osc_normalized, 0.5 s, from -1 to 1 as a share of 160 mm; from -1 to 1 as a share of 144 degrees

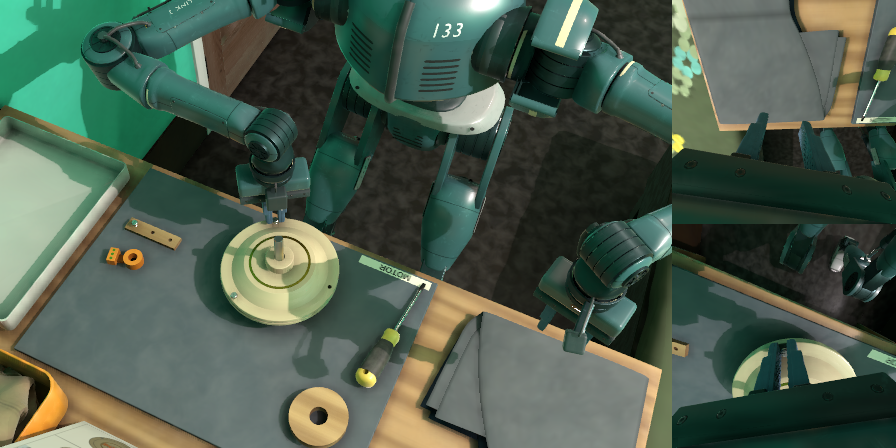R 332 -119 75, -1 -1 -100, -58 81 0, 10. L 401 363 191, 0 0 -100, -26 -97 0, 40. Base. Camera 938 228 1104, -51 -20 -83, -42 91 4

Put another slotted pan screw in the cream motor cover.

[-0.001, 0.033, -0.004, -0.001, -0.002, -0.431, 1.00, 0.000, 0.000, 0.000, 0.000, 0.000, 0.000, 0.27, 0.000, 0.000, 0.000]
